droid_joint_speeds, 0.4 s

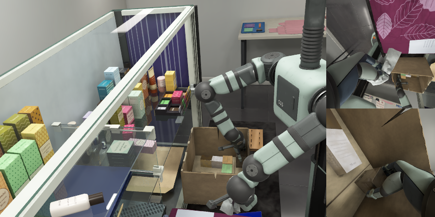R joints 80 10 12 114 46 10 115, 173 -322 64, -18 7 -98, -36 -93 0, 67, tips 13 1 105, 17 82 106, 3 79 106, -11 80 102. L joints 137 42 10 103 15 -60 88, 416 225 359, 4 -93 -36, 55 -28 79, 0, tips 9 -37 103, 18 -41 105, 3 -43 108, -10 -38 102. Torso joints 824. Base. Camera 702 966 1093, -11 -88 -46, -98 19 -11

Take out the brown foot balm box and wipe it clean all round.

[-0.01, 0.00, 0.00, -0.01, 0.00, 0.00, 0.00, 0.19, 0.002, 0.007, 0.001, 0.000, -0.005, 0.001, -0.002, -0.007, 0.001, 0.000, -0.008, 0.000, 0.00, 0.00, 0.00, 0.00, 0.00, 0.00, 0.00, 1.00, 0.000, 0.000, 0.000, 0.000, 0.000, 0.000, 0.000, 0.000, 0.000, 0.000, 0.000, 0.000, 0.000, 0.000, 0.000, 0.000]
